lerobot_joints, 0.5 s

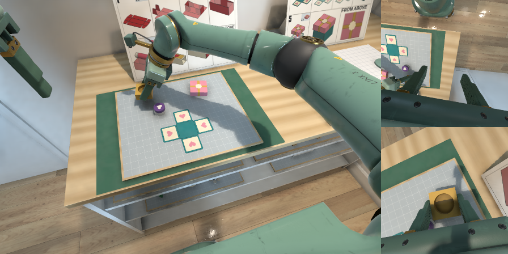R joints 85 18 -81 67 -109 74 -53, 614 -16 55, 12 49 -87, 97 -23 0, 51. L joints 129 41 -94 113 153 -117 102, 422 162 276, 4 -1 -100, 15 99 0, 70. Torso joints 289. Base. Camera 155 -22 464, 55 -18 -82, -31 -95 0
{"right_j1.pos": 85.4, "right_j2.pos": 18.3, "right_j3.pos": -81.1, "right_j4.pos": 67.1, "right_j5.pos": -109.0, "right_j6.pos": 74.0, "right_j7.pos": -53.2, "right_grip.pos": 46, "left_j1.pos": 128.9, "left_j2.pos": 41.4, "left_j3.pos": -93.8, "left_j4.pos": 112.6, "left_j5.pos": 153.5, "left_j6.pos": -116.8, "left_j7.pos": 102.3, "left_grip.pos": 64, "t1.pos": 289.2, "forward.pos": 0.0, "left.pos": 0.0, "turn_left.pos": 0.0}

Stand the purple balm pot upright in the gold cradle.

{"right_j1.pos": 82.0, "right_j2.pos": 38.3, "right_j3.pos": -79.9, "right_j4.pos": 98.7, "right_j5.pos": -110.6, "right_j6.pos": 75.9, "right_j7.pos": -50.4, "right_grip.pos": 41, "left_j1.pos": 104.5, "left_j2.pos": 29.6, "left_j3.pos": -83.3, "left_j4.pos": 107.5, "left_j5.pos": 124.0, "left_j6.pos": -106.9, "left_j7.pos": 72.6, "left_grip.pos": 58, "t1.pos": 289.3, "forward.pos": 0.3, "left.pos": 0.2, "turn_left.pos": 0.0}
